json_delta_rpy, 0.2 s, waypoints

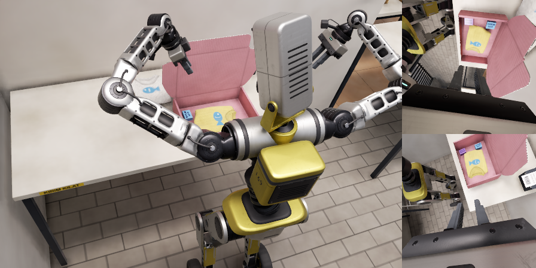R 339 -292 375, 2 50 -87, 100 -6 -1, 26. L 393 186 375, -5 -49 -87, 100 -10 0, 26. Base. Camera -539 495 1196, 59 -25 -77, -28 -95 9

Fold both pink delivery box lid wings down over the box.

{}
